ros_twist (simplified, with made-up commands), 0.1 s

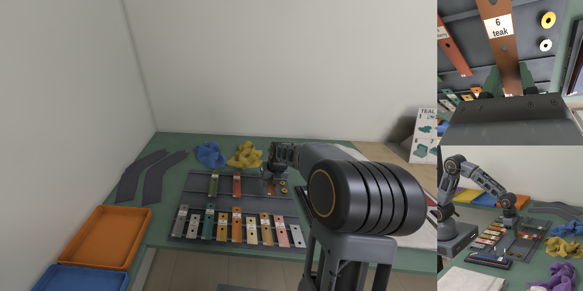R 512 11 90, 13 1 -99, 3 -100 0, 35. Base. Camera 27 176 628, 80 9 -60, 11 -99 0

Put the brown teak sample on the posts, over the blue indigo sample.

twist: {linear: {x: -0.059, y: -0.173, z: 0.055}, angular: {x: 0.01, y: -0.02, z: 0.06}}
gripper: {position: 0.030}
cmd_vel: {linear: {x: 0.000, y: 0.000}, angular: {z: 0.00}}
